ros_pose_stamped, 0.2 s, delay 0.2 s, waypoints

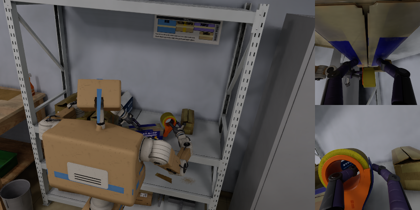R 681 -262 144, 89 44 12, 45 -81 -37, 21, tips 0 -22 145, 0 15 147. L 559 -32 120, 37 -63 -68, 87 50 0, 43, tips 0 30 146, 0 -30 146. Base. Camera -796 -418 976, 89 18 -43, 23 -97 7
right_pose: {position: {x: 0.6814, y: -0.2618, z: 0.1442}, orientation: {x: -0.662, y: -0.025, z: -0.684, w: 0.307}}
right_gripper: {position: 0.0205}
right_thumb: {thumb_x: 0.0000, thumb_y: -0.0217, thumb_z: 0.1453}
right_index: {index_x: 0.0000, index_y: 0.0154, index_z: 0.1466}
left_pose: {position: {x: 0.5586, y: -0.0321, z: 0.1196}, orientation: {x: 0.459, y: 0.794, z: -0.198, w: 0.346}}
left_gripper: {position: 0.0432}
left_thumb: {thumb_x: 0.0000, thumb_y: 0.0297, thumb_z: 0.1456}
left_index: {index_x: 0.0000, index_y: -0.0302, index_z: 0.1458}
base: {forward: 0.0000, left: 0.0000, turn_left: 0.000}

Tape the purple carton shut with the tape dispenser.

right_pose: {position: {x: 0.6803, y: -0.2569, z: 0.1742}, orientation: {x: -0.660, y: -0.016, z: -0.680, w: 0.318}}
right_gripper: {position: 0.0063}
right_thumb: {thumb_x: 0.0000, thumb_y: 0.0033, thumb_z: 0.1353}
right_index: {index_x: 0.0000, index_y: -0.0260, index_z: 0.1195}
left_pose: {position: {x: 0.5584, y: -0.0323, z: 0.1096}, orientation: {x: 0.461, y: 0.797, z: -0.196, w: 0.339}}
left_gripper: {position: 0.0454}
left_thumb: {thumb_x: 0.0000, thumb_y: 0.0317, thumb_z: 0.1466}
left_index: {index_x: 0.0000, index_y: -0.0303, index_z: 0.1478}
base: {forward: -0.0006, left: 0.0000, turn_left: 0.000}
